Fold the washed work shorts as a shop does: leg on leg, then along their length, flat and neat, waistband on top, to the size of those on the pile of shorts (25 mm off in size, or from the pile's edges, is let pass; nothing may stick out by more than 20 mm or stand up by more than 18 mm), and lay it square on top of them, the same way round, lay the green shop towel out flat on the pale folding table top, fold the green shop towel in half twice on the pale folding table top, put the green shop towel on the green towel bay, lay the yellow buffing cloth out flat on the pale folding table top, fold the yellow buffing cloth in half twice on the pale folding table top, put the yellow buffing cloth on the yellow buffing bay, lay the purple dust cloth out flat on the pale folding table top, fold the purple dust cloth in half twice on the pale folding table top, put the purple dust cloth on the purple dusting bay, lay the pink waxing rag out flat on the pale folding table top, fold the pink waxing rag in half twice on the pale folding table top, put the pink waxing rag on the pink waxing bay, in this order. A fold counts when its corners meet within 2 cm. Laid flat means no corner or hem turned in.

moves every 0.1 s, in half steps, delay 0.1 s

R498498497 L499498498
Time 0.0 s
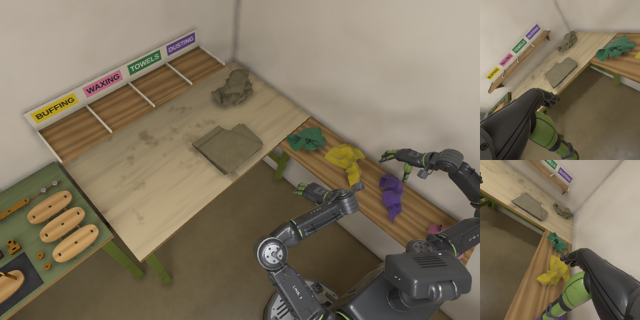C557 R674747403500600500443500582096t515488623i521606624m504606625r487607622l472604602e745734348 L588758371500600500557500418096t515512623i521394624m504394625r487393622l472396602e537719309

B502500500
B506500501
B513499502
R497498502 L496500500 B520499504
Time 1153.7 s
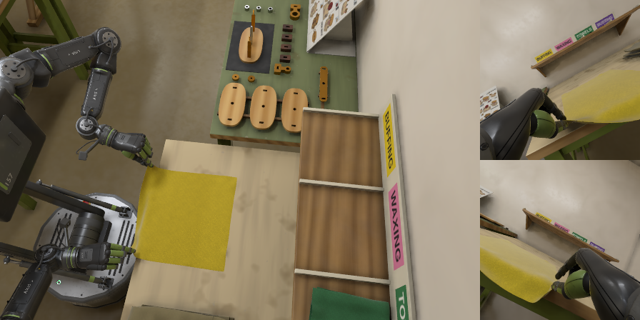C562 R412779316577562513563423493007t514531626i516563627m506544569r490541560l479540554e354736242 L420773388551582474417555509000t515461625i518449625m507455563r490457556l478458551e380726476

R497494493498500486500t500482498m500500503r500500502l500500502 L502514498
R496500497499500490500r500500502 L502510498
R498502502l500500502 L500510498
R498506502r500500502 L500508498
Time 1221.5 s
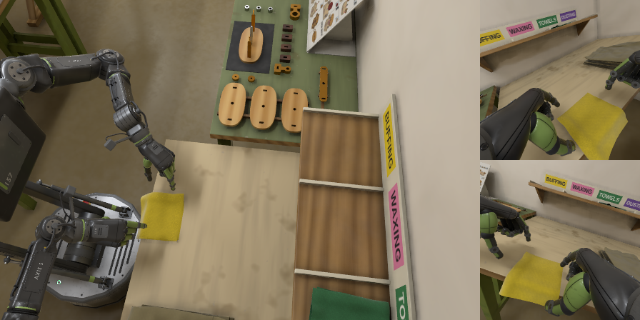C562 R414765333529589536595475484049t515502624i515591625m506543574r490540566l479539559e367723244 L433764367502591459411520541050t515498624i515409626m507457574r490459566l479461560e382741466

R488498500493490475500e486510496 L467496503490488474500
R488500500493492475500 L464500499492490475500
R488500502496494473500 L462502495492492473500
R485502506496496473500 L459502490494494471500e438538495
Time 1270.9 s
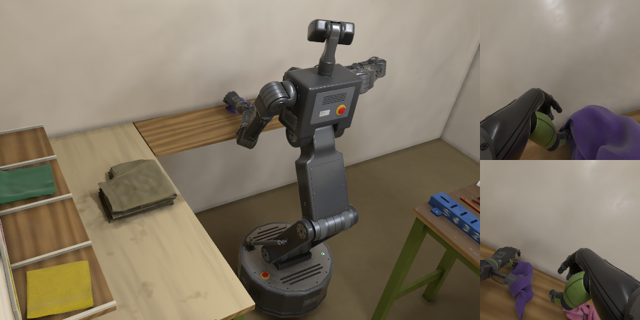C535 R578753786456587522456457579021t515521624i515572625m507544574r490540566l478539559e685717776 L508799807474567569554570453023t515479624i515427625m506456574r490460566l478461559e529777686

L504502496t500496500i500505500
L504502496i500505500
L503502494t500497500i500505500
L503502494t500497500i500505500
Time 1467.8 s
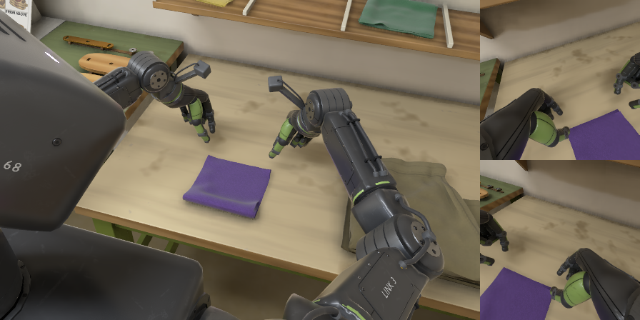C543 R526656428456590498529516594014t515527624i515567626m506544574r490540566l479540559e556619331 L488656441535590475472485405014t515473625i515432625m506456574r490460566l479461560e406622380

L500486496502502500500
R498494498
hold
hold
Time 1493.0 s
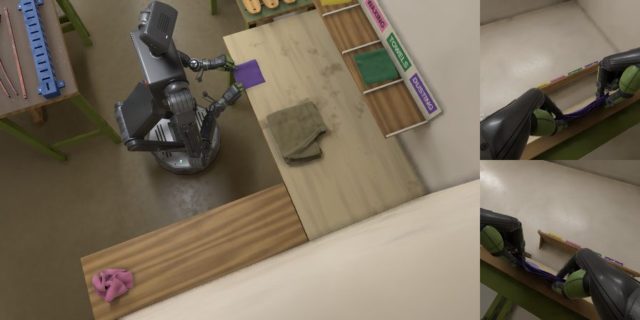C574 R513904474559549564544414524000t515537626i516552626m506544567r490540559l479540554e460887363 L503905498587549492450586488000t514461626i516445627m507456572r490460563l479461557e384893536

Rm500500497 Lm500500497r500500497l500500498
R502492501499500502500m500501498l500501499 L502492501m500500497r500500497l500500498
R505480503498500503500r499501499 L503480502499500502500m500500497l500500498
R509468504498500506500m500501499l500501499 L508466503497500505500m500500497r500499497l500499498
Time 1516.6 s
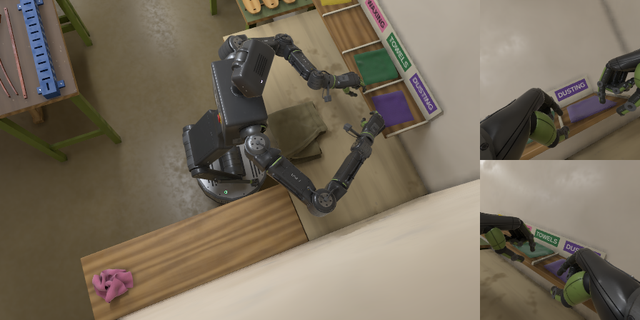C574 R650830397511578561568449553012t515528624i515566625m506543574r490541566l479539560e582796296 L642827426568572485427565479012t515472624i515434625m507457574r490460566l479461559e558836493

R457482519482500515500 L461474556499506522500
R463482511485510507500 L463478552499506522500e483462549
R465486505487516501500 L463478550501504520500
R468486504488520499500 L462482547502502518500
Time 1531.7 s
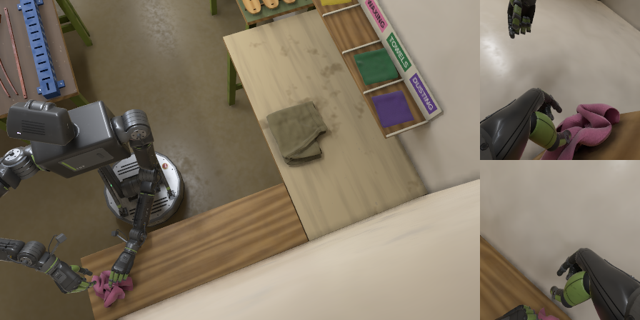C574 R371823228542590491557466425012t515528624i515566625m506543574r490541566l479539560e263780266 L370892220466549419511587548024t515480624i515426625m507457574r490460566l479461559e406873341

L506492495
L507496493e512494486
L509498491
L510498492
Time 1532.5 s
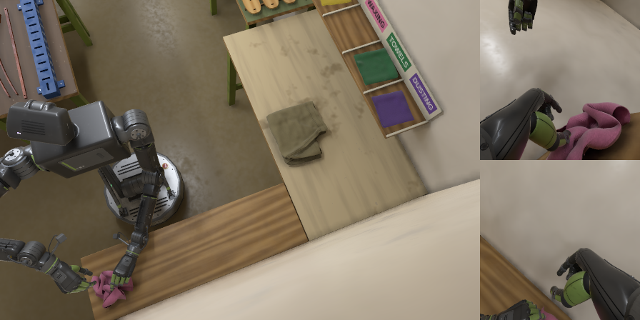C574 R372823228542591491557466425012t515528624i515566625m506543574r490541566l479539560e263780266 L372891217466549419511587548024t515480624i515426625m507457574r490460566l479461559e410871338

hold
L502498501506498499500t500496500i500505500
L502498501511496498500
L500500500516494499500t500496500i500505500
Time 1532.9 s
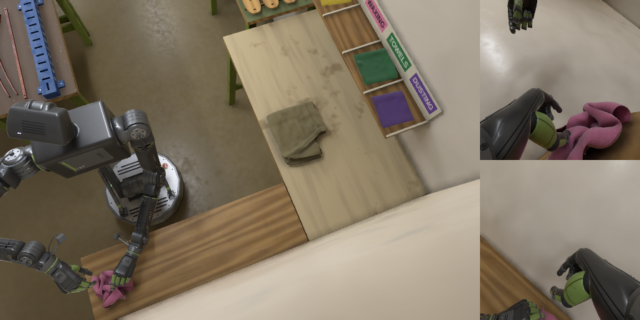C574 R372823228542591491557466425012t515528624i515566625m506543574r490541566l479539560e263781266 L373892217468551421511585551021t515478624i515428625m507457574r490460566l479461559e411871338

L500500500518494498500t500499500
L500500497521492498500t500494499i500507499m500500499r500500498l500500499
L501498496524490497500t500499500i500502500m500500501r500500501l501500500
L498498496526490498500t500495500i500506499m500500499r500500499l500500499
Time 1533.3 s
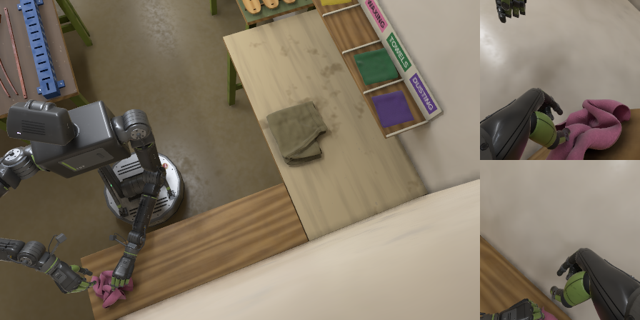C574 R372823228541591491557466425012t515528624i515566625m506543574r490541566l479539560e263781266 L373893216473563427509577563013t516474624i515434625m507457573r490460565l479461559e410871338

L500498497526492498500t500502501i500497501m500500501r500500501l500500501
L501498496526492498500i500497500e512488479
L501498496527490497500e517484473
L502496497525490496500
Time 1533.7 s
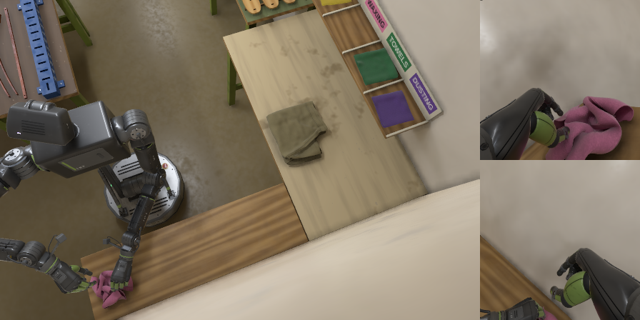C574 R371823228542590491557466425012t515528624i515566625m506543574r490541566l479539560e263781266 L373893216477575438506565576014t515474624i516433626m507457574r490460566l479461560e411870335

L502498497524492497500e520478465
L500500497526492498500e523472460
L502500497526492498500e520470458
L501500498524492497500e514468459
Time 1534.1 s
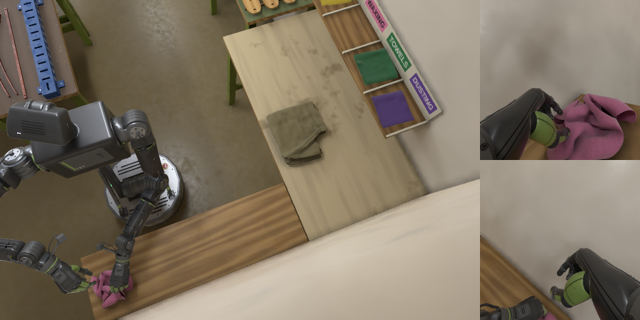C574 R372823228541591491557466425012t515528624i515566625m506543574r490541566l479539560e263780266 L373894215483586451502550587016t515475625i516432625m507457574r490460566l479461560e415866328

L501500498521492498500e512468462
L501498498517494497500
L500498500513496499500e506480475
L500496503507498500500
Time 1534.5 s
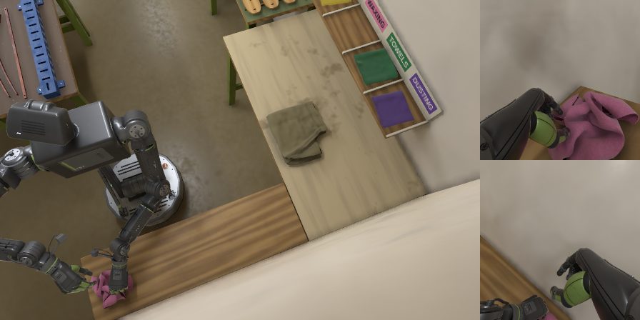C574 R372823228541591491557466425012t515528624i515566625m506543574r490541566l479539560e263780266 L373895214487593466497534594016t515475625i516432625m507457574r490460566l479461560e418859320

hold
hold
hold
L501498506490506500500t500497500i500503500
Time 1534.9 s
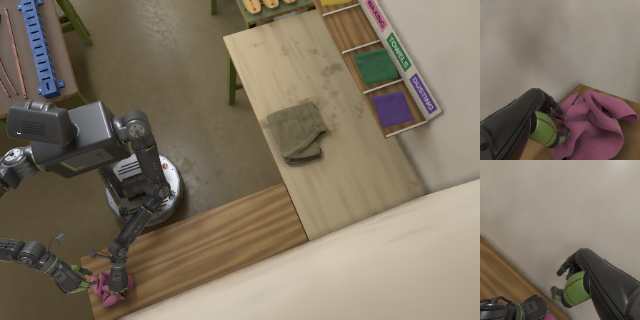C574 R372823228541591491557466425012t515528624i515566625m506543574r490541566l479539560e263780266 L373895215487594468497532595016t515475625i516432625m507457574r490460566l479461560e419859319

L503500510483512500500t500494499m500500499l500500499
L505502513480516501500t500497500m499500500
L504502515479516502500t500496499i500502499
L502502514479516502500t499501500i499499500
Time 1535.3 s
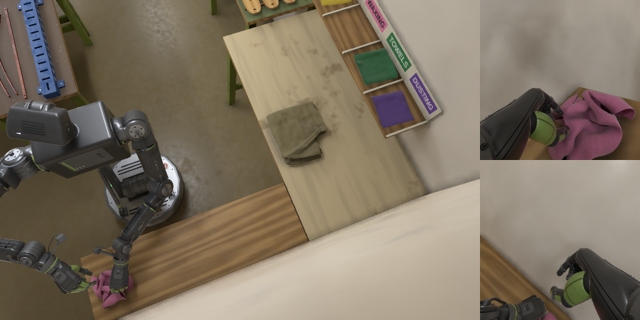C574 R372823228542590491557466425012t515528624i515566625m506543574r490541566l479539560e263780266 L374895216484589458505543590010t516471624i516435625m506457574r490460566l478461559e423862325

L502502511480514501500t500497499i500503499m500499500r500500499
L501500506487510501500t500494499i500507499m500500497r500500497l501499498
Lt501492498i501509498
Lm500500497r500500497l501499497
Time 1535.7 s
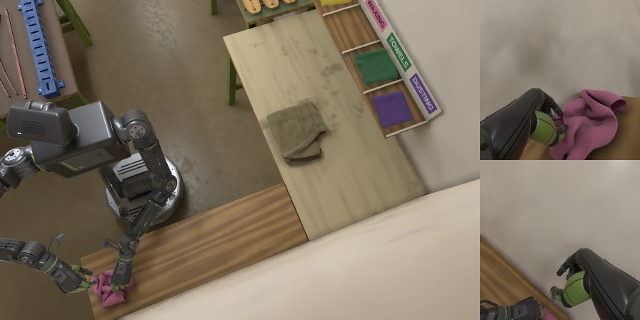C574 R372823228541591491557466425012t515528624i515566625m506543574r490541566l479539560e263780266 L374895217479584450512553584006t515468623i516438624m506456573r490460565l479461558e425863328

Lt499507502i499494502m500500502r500500502l500500502
Lr500500502l500501502
Lt499507502
Lm500500501r500500501l500500501
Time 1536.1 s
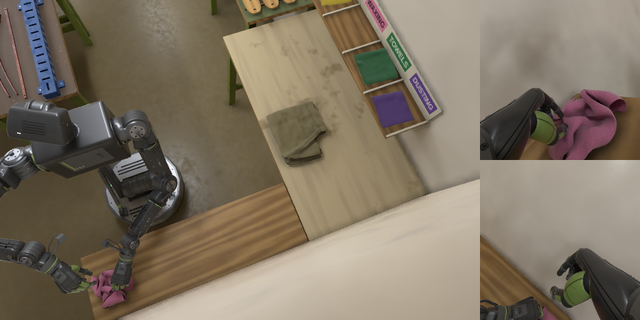C574 R372823228542590491557466425012t515528624i515566625m506543574r490541566l479539560e263780266 L374895217479584450512553584009t515470624i515436626m506457573r490460565l479461559e425863327

Lr500500501l500500501
hold
L502496504497500500500t500506500i500494500
L502494504493500500500
L503490502489502502500
L502486501485504504500
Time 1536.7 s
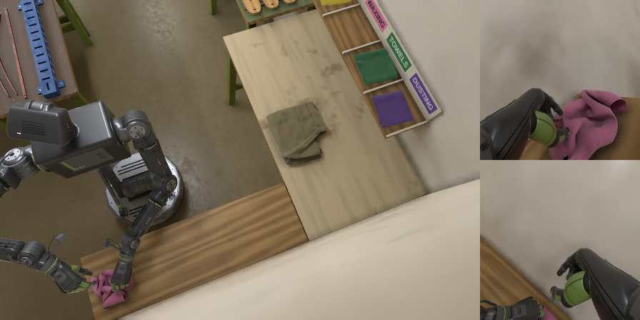C574 R372823228541591491557466425012t515528624i515566625m506543574r490541566l479539560e263780266 L374895217479582447512556582017t515476625i515430626m506457574r490460566l479461560e425864329

L502488504482504505500
L501488506479504502500
L504492505478506504500
L504494505479508505500
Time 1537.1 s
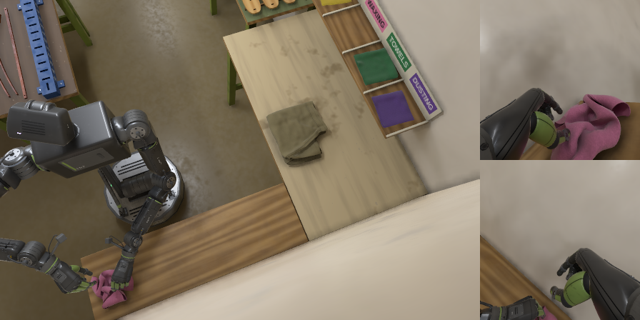C574 R372823228541591491557466425012t515528624i515566625m506543574r490541566l479539560e263780266 L374893217475575439513565575019t515477625i515429626m506457574r490460566l479461560e422867333

L507498505480508503500
L510498502480510503500
L513500499482512505500
L514500498484512506500
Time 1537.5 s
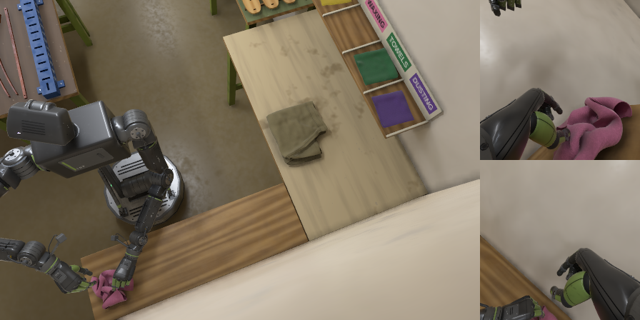C574 R372823228542590491557466425012t515528624i515566625m506543574r490541566l479539560e263780266 L375892217469565430516576563019t515477625i515429626m506457574r490460566l479461560e420869336

L513500499487510505500
L509498501490508503500
L506496502493506503500
hold
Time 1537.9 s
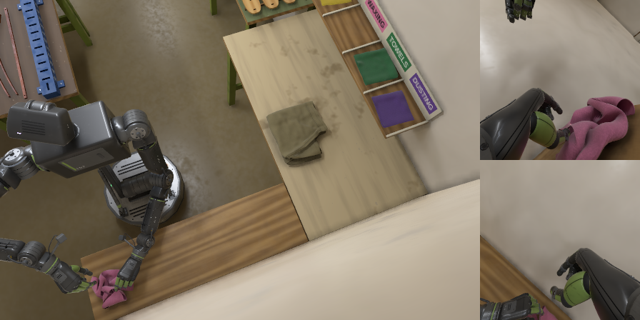C574 R372823228541591491557466425012t515528624i515566625m506543574r490541566l479539560e263780266 L377892216461556427518582554019t515477625i515429626m506457574r490460566l479461560e420868334

hold
hold
L502498501504502498500t501505500i500496500
L502496497509504494500
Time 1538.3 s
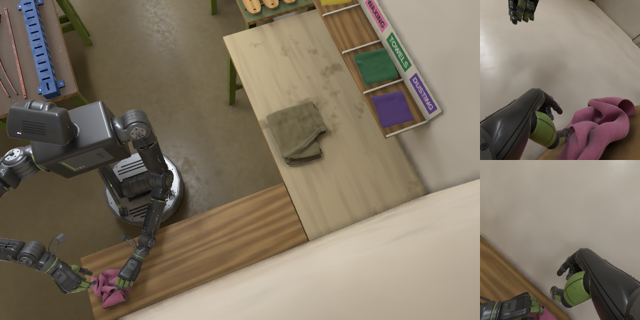C574 R372823228541591491557466425012t515528624i515566625m506543574r490541566l479539560e263780266 L377892216460555427518583553019t515477625i515429626m506457574r490460566l479461560e420868334

L502496494513506492500t500504500
L502496494517508490500
L502496494518508488500
L502496494521510488500
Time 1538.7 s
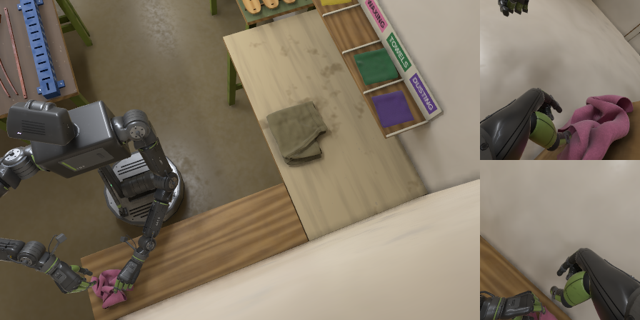C574 R372823228542590491557466425012t515528624i515566625m506543574r490541566l479539560e263781266 L377892215460564434525577559025t515481625i515426626m506457574r490460566l479461560e427864329

L500496493521510488500
L501498491522510486500
L500500493522510486500
L501498491522510486500
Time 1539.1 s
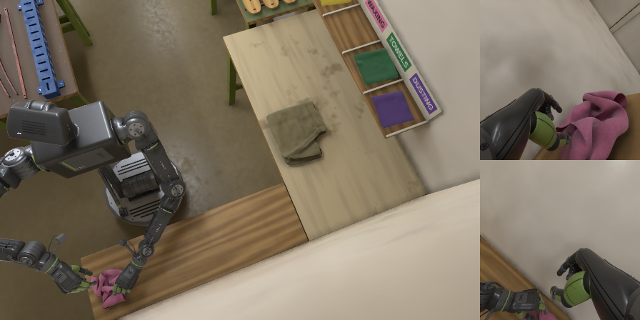C574 R372823228541591491557466425012t515528624i515566625m506543574r490541566l479539560e263781266 L377893213463577448536564568025t515481625i515425626m506457574r490460566l479461560e438850319

L500498490524510487500
L499498487522510486500
L501500488522510486500
L498500489522510486500
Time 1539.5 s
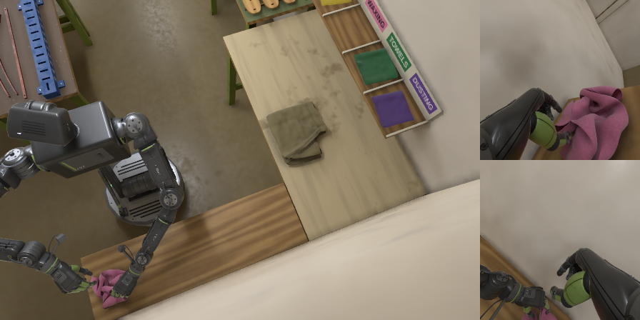C574 R372823228541591491557466425012t515528624i515566625m506543574r490541566l479539560e262781266 L377893211468587463546548574025t515481625i515425626m506457574r490460566l479461560e438832306

L499500487522510486500
L499500487522510486500
L499502492522510486500e424488479
L499504494521510488500
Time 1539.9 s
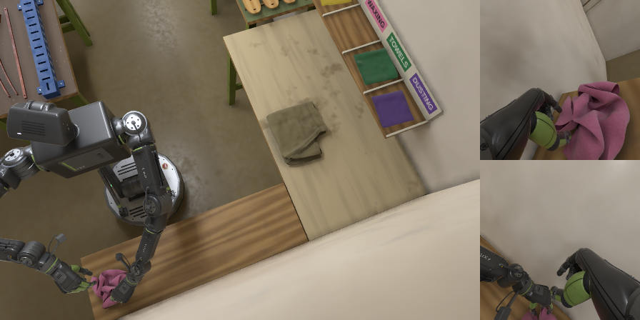C574 R371823228541591491557466425012t515528624i515566625m506543574r490541566l479539560e263780266 L377894208476595482557529577025t515481625i515425626m506457574r490460566l479461560e422818295

L500510500514506490500
L499512504
L500516507
L501514508
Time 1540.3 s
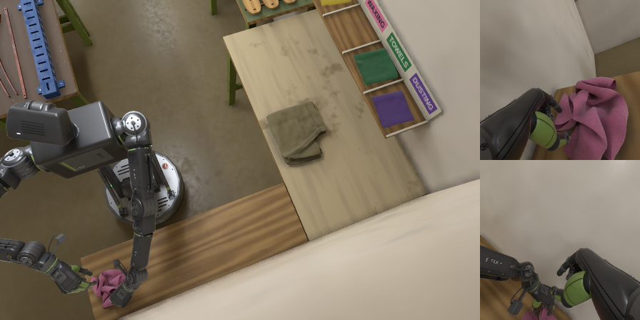C574 R371823228542590491557466425012t515528624i515566625m506543574r490541566l479539560e263780266 L377897207480598492561519577025t515481625i515425626m506457574r490460566l479461560e414822295

L500508507
hold
hold
hold
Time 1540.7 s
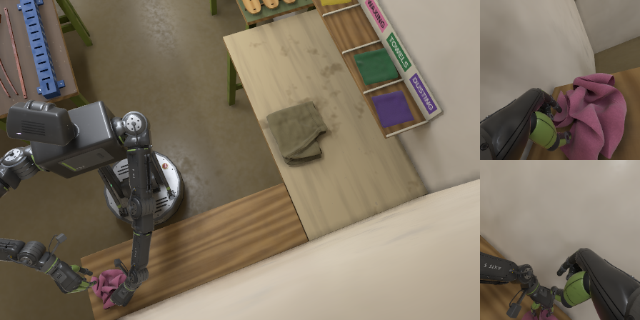C574 R372823228541591491557466425012t515528624i515566625m506543574r490541566l479539560e263780266 L377899207480598491561519577025t515481625i515425626m506457574r490460566l479461560e411825296

hold
hold
L503494507
L501494508
hold
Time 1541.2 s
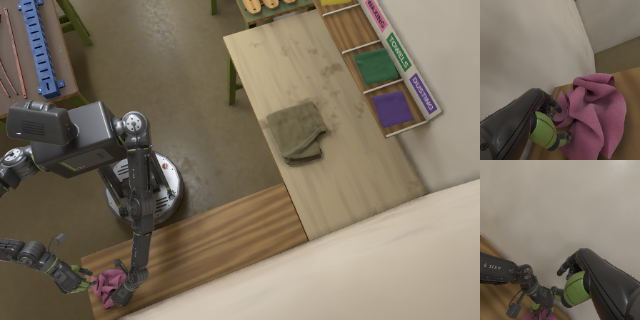C574 R372823228542591491557466425012t515528624i515566625m506543574r490541566l479539560e263780266 L377899207480598491561519577025t515481625i515425626m506457574r490460566l479461560e412825296

hold
hold
L499496504t500493500i500506500
L498498503
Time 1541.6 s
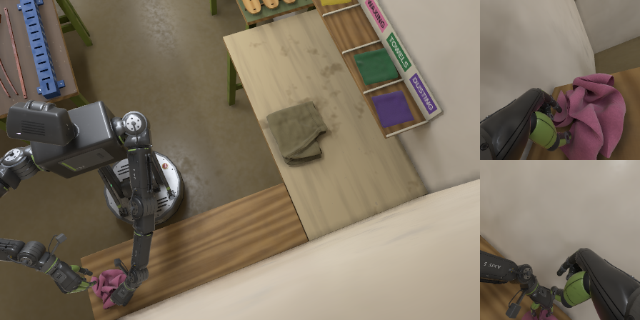C574 R372823228541591491557466425012t515528624i515566625m506543574r490541566l479539560e263780266 L377899207480598491561519577023t515480625i515427626m506457574r490460566l479461560e413824296

Lt500494500i500506500
L499500504t500495500i500506500
L499500504t500495500i500506500
L498500506t500495500i500507500
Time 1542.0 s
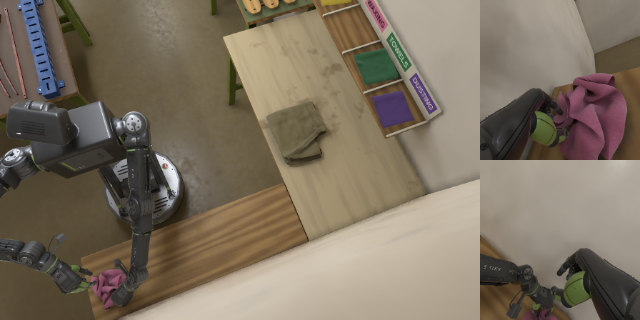C574 R372823228541591491557466425012t515528624i515566625m506543574r490541566l479539560e263780266 L376900207480598491561519577013t515473625i516434626m506457574r490460566l479461560e410826296

L500498507t500495500i500507500
L497498508t500495500i501507500
Lt500495500i501507500
Lt500495500i501507500
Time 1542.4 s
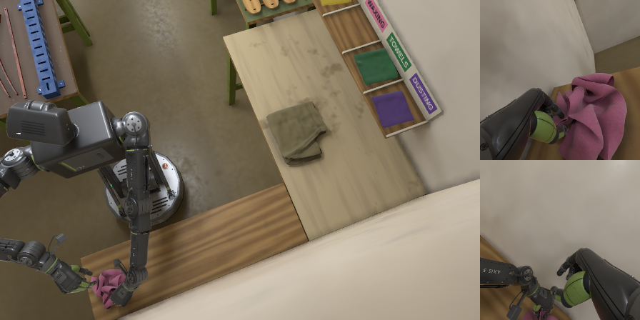C574 R372823228541591491557466425012t515528624i515566625m506543574r490541566l479539560e263780266 L376900207480598491561519577003t515467625i516442626m506457574r490460566l479461560e407828297

Lt500495500i501507499
Lt500494499i501507498
Lt500494499i501507498
Lt500493499e505506503
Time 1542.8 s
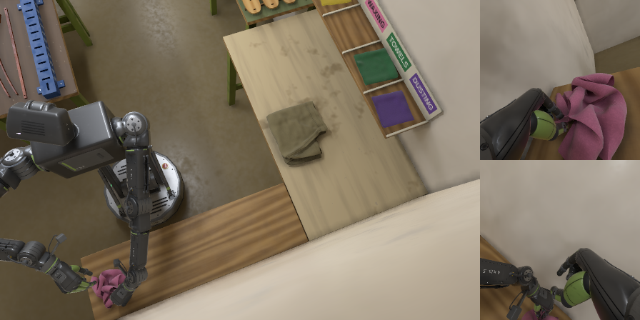C574 R372823228541591491557466425012t515528624i515566625m506543574r490541566l479539560e263780266 L376901207480598491561519577000t515463625i517447626m506457574r490460566l479461560e407828297

Lt500496499i500504499
Lt500491497i501509497m500500499r500500499l500500499
Lt501486495i502514495m500500497r500500497l501500497
L501498506e479506502
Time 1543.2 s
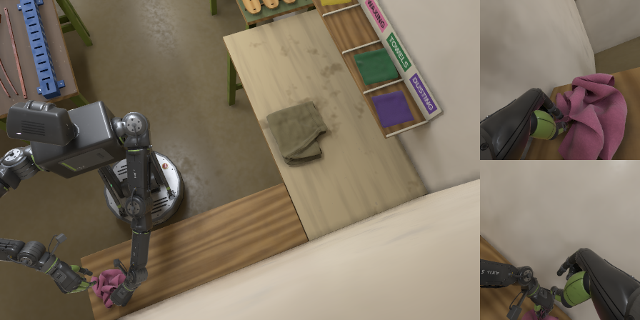C574 R372823228541591491557466425012t515528624i515566625m506543574r490541566l479539560e263780266 L376901207480598491561519577000t515462625i516447626m506457573r490460565l479461559e408829297

Lt501487496m500500497r500500497l501500497
L500496507m500500497r500500497l500500497
Lm500500497
Lm500500497r500500497l500500498
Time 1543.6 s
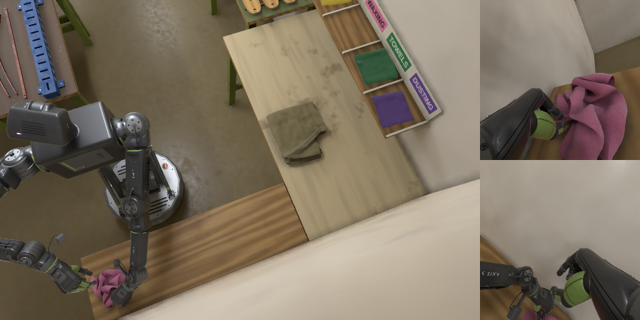C574 R371823228542590491557466425012t515528624i515566625m506543574r490541566l479539560e263781266 L376901207480598491561519577000t515462625i516448626m506457569r490460561l479461555e405830297

Lm500500497r500499497l500499498
Lm500500497l500499498
Lm500500497r500499498l500499498
Lm500499498
Lm500499498r500499498l500499499
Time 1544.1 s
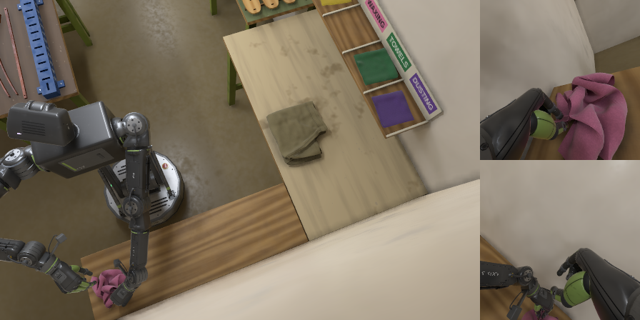C574 R372823228542591491557466425012t515528624i515566625m506543574r490541566l479539560e263781266 L376901207480598491561519577000t515462625i516448626m506456563r490459557l478459551e405830297

Lm500499499
Lm500499499r499499499l500499499
Lr499498499
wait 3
Le475506504
hold
hold
